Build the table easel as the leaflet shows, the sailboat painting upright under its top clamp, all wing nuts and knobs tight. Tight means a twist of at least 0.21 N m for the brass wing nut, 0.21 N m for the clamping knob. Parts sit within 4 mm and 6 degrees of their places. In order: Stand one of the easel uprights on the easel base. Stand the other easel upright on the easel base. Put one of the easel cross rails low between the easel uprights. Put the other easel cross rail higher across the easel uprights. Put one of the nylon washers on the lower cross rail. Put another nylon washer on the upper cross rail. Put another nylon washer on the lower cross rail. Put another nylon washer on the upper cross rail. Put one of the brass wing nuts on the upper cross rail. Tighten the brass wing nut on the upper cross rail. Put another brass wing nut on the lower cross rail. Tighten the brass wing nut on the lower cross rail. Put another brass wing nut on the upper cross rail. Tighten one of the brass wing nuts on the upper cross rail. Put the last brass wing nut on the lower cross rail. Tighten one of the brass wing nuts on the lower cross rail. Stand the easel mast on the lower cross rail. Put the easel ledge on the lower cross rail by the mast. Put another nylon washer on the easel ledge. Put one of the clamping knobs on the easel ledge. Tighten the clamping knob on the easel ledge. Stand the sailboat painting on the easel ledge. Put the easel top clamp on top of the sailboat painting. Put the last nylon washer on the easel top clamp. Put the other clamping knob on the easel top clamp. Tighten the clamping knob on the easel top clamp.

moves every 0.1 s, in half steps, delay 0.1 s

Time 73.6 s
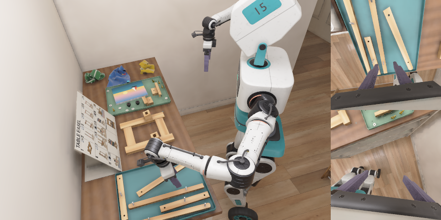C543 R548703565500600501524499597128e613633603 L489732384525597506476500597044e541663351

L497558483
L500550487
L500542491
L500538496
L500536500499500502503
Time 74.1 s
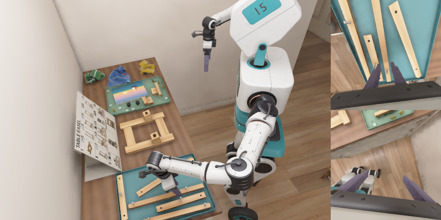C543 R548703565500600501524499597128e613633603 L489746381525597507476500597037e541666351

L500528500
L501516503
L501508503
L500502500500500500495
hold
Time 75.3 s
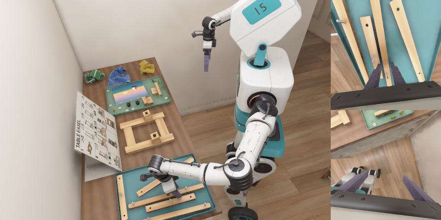C543 R548703565500600501524499597128e613633603 L489751381525597506476500597035e540667351

L497504505
L498504508
L497502510
L498502508
L499502506
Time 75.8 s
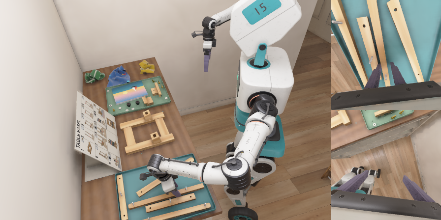C543 R548703565500600501524499597128e613633603 L488752383525597506476500597035e539667352

hold
hold
hold
L500502500
L499506502
L499510502
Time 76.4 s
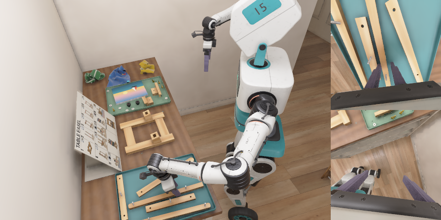C543 R548703565500600501524499597128e613633603 L488753384525597506476500597035e538667352

L499512502
L499512502
L499510502
hold
hold
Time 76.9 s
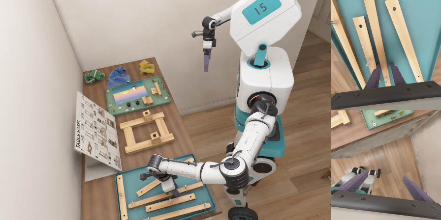C543 R548703565500600501524499597128e613633603 L488755384525597506476500597035e538668353

hold
L500500500500500500465
hold
hold
hold
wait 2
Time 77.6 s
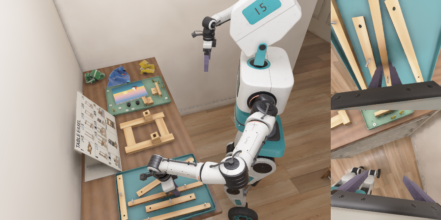C543 R548703565500600501524499597128e613633603 L488755384525597506476500597021e537668353

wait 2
L501496498
L501490498
L499480502
L498472504
L499462502
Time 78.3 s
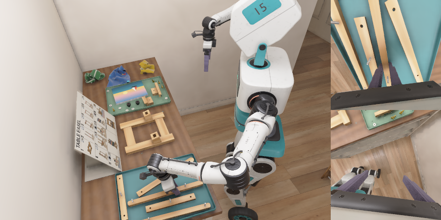C543 R548703565500600501524499597128e613633603 L488753384525597506476500597021e538668352

L499456502e506486496
L502452501
L503450499
L500448500499500502500
L499448506499500506500
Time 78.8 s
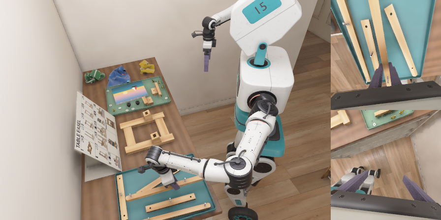C543 R548703565500600501524499597128e613632603 L488740384524597506476500597021e540665351

L498448517499500511500
L499446529497500514500
L496442538495500518500
L495440545495500522500
L495438549495500527500
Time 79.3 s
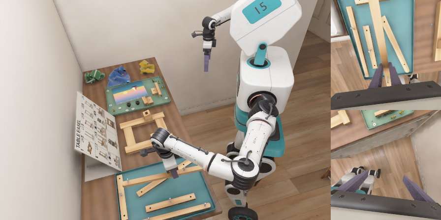C543 R548703565500600501524499597128e613632603 L487725391511599503476500597021e543663349

L495436549497500528500
L494436548497500528500e501480503
L494436548495500529500
L493436550495500529500
L493438553495502527500
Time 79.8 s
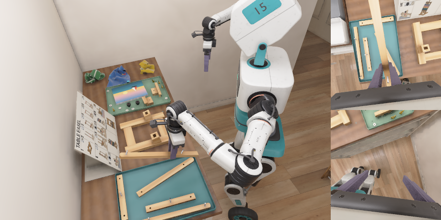C543 R548703565500600501524499597128e613632603 L486708404484599497476499597021e544659350

L489446557496502525500
L481454560496500525500
L474468565495500522500
L470478568494500521500e459460546
L467488571495498520500
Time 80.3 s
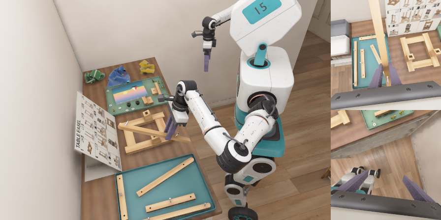C543 R548703565500600501524499597128e613632603 L481696421462592492476498597021e536651356

L462492570497498519500
L460494570497500519500
L462490570495500518500
L464490571495500518500
L464492571495500518500e464474571
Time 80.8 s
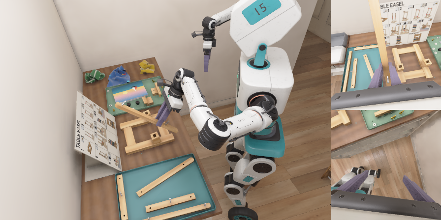C543 R548703565500600501524499597128e613633602 L470693440447584487475499597021e523642373

L464492571495500518500
L463492573495500518500
L463492573495500518500
L461492572497500519500
L459494571497500519500e484492580
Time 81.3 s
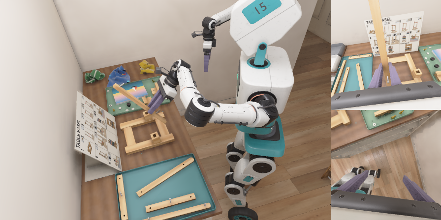C543 R548703565500600501524499597128e613632603 L460691460435574482474500597021e514637394

L458494570495500518500
L460494570495500518500
L462494570495500518500
L461492568495498520500
L463490569495498520500
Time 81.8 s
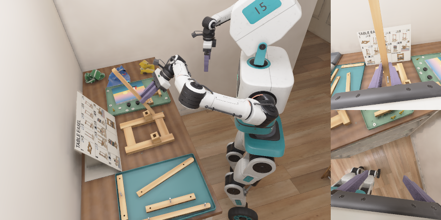C543 R548703565500600501524499597128e613632603 L448690479424561478473500596021e510637417

L464492567495500518500e508510578
L467494562496500516500
L473500554497500514500
L482508545496500512500
L489518530498502508500
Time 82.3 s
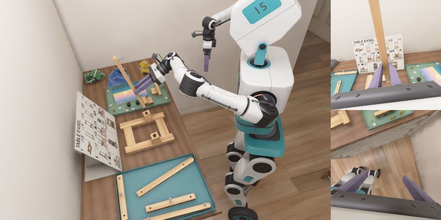C543 R548703565500600501524499597128e613632603 L439689495416548475471501596021e511642438

L496526521499502506500
L502534510
L508538506
L510536503500500500500
L508528502e501508507
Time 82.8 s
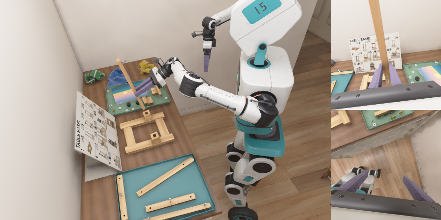C543 R548703565500600501524499597128e613632603 L440698500414545475472500596021e511648445

L506518501
L504512502
hold
hold
hold
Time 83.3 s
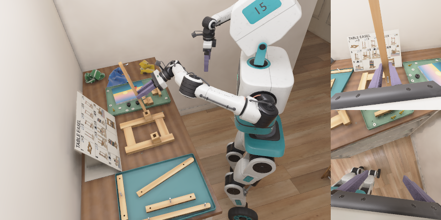C543 R548703565500600501524499597128e613632603 L441702500414545475472500596021e511649446

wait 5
L499502502
L500504504
L502508505
L502512505
L500516504
L501518507
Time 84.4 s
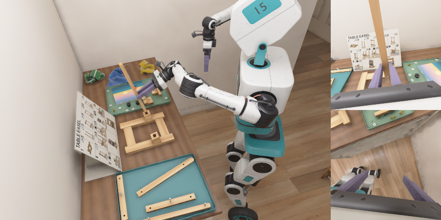C543 R548703565500600501524499597128e613632603 L441703501414545475472500596021e511651447

L502516505
L503514504
L501510503
L502508501
hold
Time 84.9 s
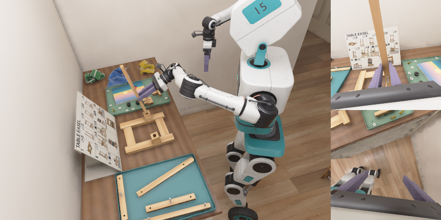C543 R548703565500600501524499597128e613632603 L441707502414545475472500596021e511654449

hold
hold
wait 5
L499500502
L497502501
L500502500501502503500
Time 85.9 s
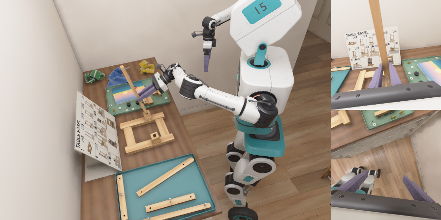C543 R548703565500600501524499597128e613632603 L441708502414545475472500596021e511654449

hold
L502500501
hold
L502504501
hold
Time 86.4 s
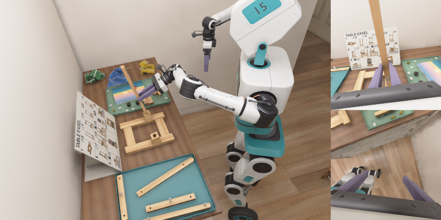C543 R548703565500600501524499597128e613632603 L441708503414544476473500596021e511654448

L500502500
L500502500
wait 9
L500500500
L500498500
hold
L500496500
hold
hold
hold
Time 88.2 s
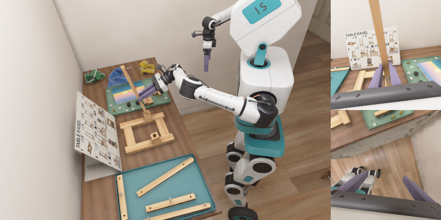C543 R548703565500600501524499597128e613632603 L441708503414544476473500596021e511654448

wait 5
L501500498
L502500496
hold
L504500497
L503500499
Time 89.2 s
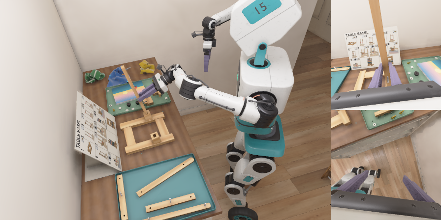C543 R548703565500600501524499597128e613632603 L441708502414544476473500596021e511654448

hold
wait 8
L498500499
hold
L500502500
L502504501
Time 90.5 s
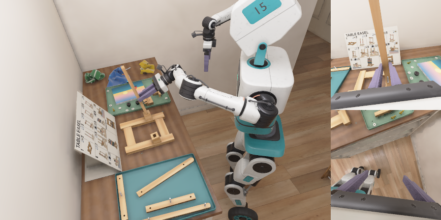C543 R548703565500600501524499597128e613632603 L441708502414544476473500596021e511654448

L501504503
hold
L500500500
L500500500
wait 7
L500502500
L502506501
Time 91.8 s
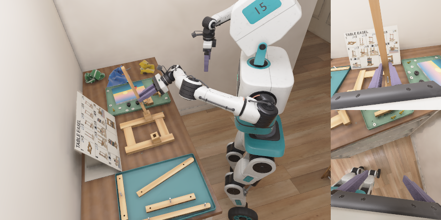C543 R548703565500600501524499597128e613632603 L441709502414544476473500596021e511655448

L502510501
L502510501e504500506
L502510501
L502510501
L503512499
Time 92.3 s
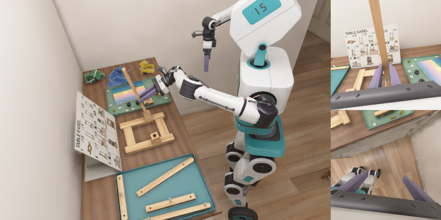C543 R548703565500600501524499597128e613633603 L442712502414544475473500596021e511655449

L503512499
L504510500
L504510500
L504512502
L504514502498500499500
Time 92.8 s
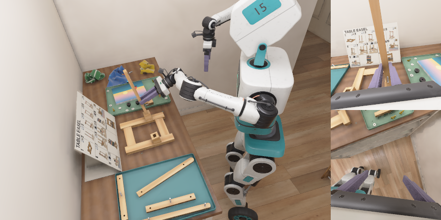C543 R548703565500600501524499597128e613633603 L443715502414544476473499596021e511657449

L502514501
L502512501
L502512501501500498500
L502512501
L502510501
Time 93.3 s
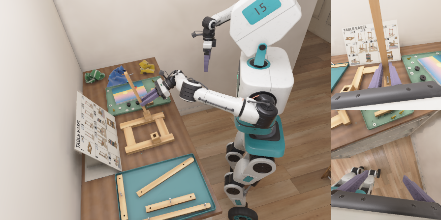C543 R548703565500600501524499597128e613633603 L443719503414545475473500596021e511659450

hold
L502508501
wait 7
L502506501
L500504500
L500502500
L498498499
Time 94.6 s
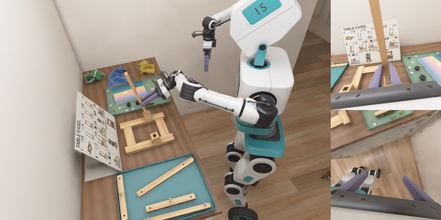C543 R548703565500600501524499597128e613633603 L443719503414545475473500596021e511660450

L498496499
L500494500
L500496500
hold
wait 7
L502502501
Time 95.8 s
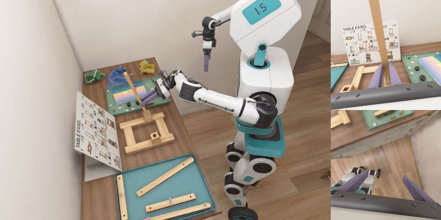C543 R548703565500600501524499597128e613633603 L443718503414545476473500596021e511659450

L502504501
L502504501
L502504501
hold
hold
L502504501500500500515
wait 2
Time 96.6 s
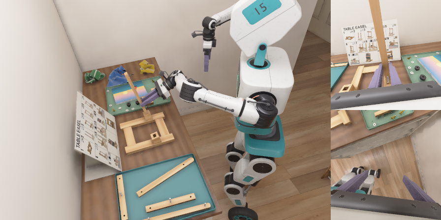C543 R548703565500600501524499597128e613633603 L443719503414545475472500596021e511660450

hold
hold
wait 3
L504498500
L511496501
L521494504
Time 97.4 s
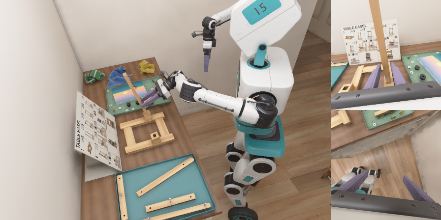C543 R548703565500600501524499597128e613633603 L444719503414545475473500596036e511660450

L528494507e505488507
L538492510
L544490511
L544490506
L542488497499500497500
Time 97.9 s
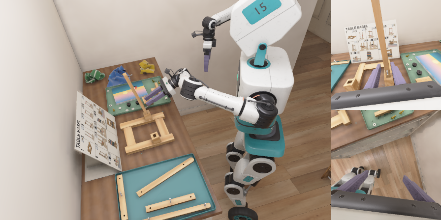C543 R548703565500600501524499597128e613633603 L452717505414545476473500596036e512658452

L539486481500500496500
L534484468501498494500e493472474
L530482455502498492500
L525480441500500491500
L522478430501500489500
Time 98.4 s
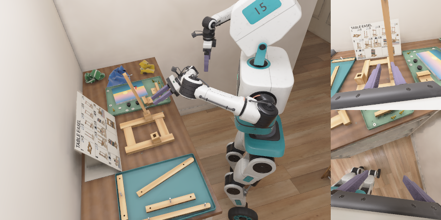C543 R548703565500600501524499597128e613633603 L463713499416549476473500596036e511651446

L517474426501498489500
L517476426501498489500e491468424
L520478425501498489500
L523478424501498489500
L524480422502498487500
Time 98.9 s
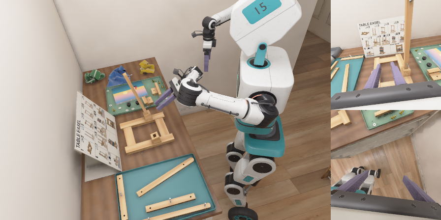C543 R548703565500600501524499597128e613632603 L469707480421557477473501596036e508643425

L523478424502498487500e508478417
L520480425501498489500
L516486425501500489500
L509496424501500489500
L503504423501498489500
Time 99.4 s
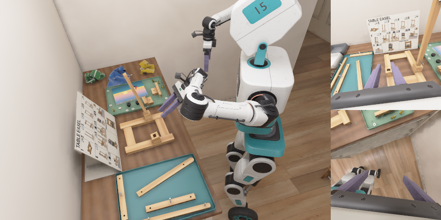C543 R548703565500600501524499597128e613632603 L475701459427565479474502596036e511639401

L500506424502500492500e531508412
L497512422502500492500
L492518422503500490500
L489522420503500490500
L489524420500500491500
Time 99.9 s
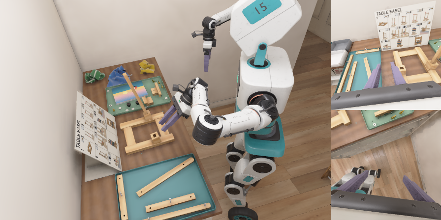C543 R548703565500600501524499597128e613633603 L475704438433572481474501597036e520644376

L488524422502502492500
L487522424503502490500e560534430
L490522428503500490500
L490522432502500492500
L490522428502502492500
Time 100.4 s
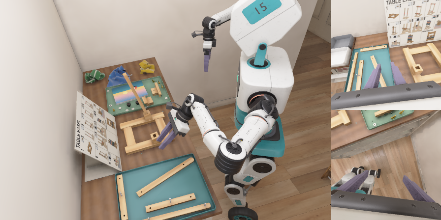C543 R548703565500600501524499597128e613633603 L472710417439578484476501597036e535654356

L489520420502502492500
L490522419502500492500
L491522421502500492500
L491522421503500490500
L491522421503502490500
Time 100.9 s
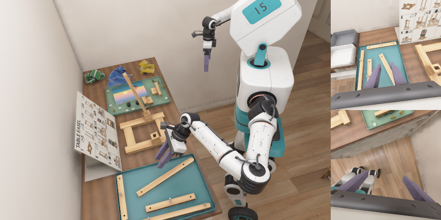C543 R548703565500600501524499597128e613633603 L470716396445583487477501597036e552665345

L492522422502502492500
L495520421502500492500
L495520421502500492500
L493522420502502492500
L491526426502502492500
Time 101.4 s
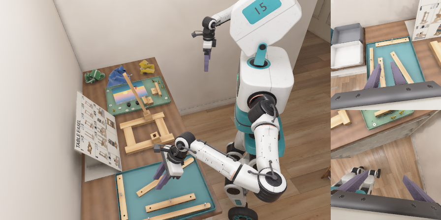C543 R548703565500600501524499597128e613633603 L468722375453587490479500598036e563672342

L490528432501500494500e507510499
L488530444500500496500
L487530455500500496500
L487532469
L487534478
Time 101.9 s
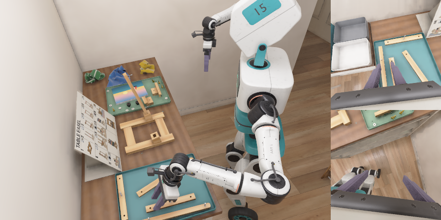C543 R548703565500600501524499597128e613633602 L465730358458590492480500598036e565673341

L488532483
L490528488
L493520492
L495512493
L497506496
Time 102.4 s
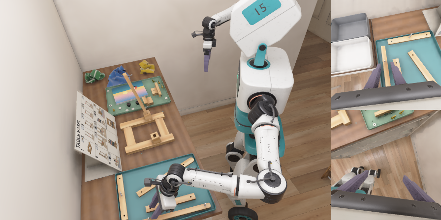C543 R548703565500600501524499597128e613633602 L462738353458590492480500598036e563672342

hold
hold
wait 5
L498504499500500500494
L498508499
L496514498
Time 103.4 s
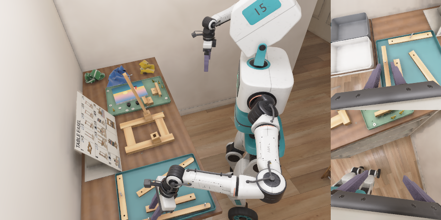C543 R548703565500600501524499597128e613633602 L462739353458590491480500598036e563672342

L495518497
L495522497
L495524497
L495524497
L495522497
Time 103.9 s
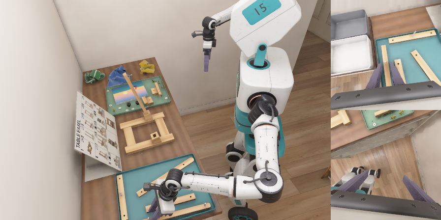C543 R548703565500600501524499597128e613633602 L461744352458590491480500598030e561672342

L496522498
L498524499
L498524499
L498522499
L498520499
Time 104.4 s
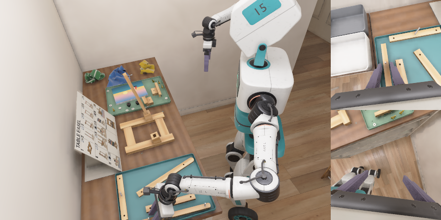C543 R548703565500600501524499597128e613633602 L460750351458590491480500598030e559672343

L500518500
L500514500
L500510500
hold
hold
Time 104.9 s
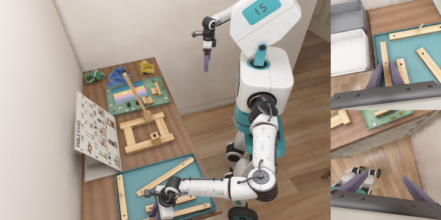C543 R548703565500600501524499597128e613633602 L460755351458590491480500598030e558671343

hold
L500500500500500500470
hold
hold
L500500500
hold
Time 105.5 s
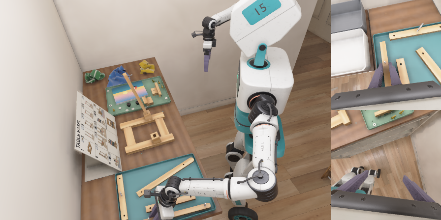C543 R548703565500600501524499597128e613633602 L460755351458590491480500598021e558671343

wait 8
L500494500
L500488500
L500480500
L501472498
L500462500
L502456501
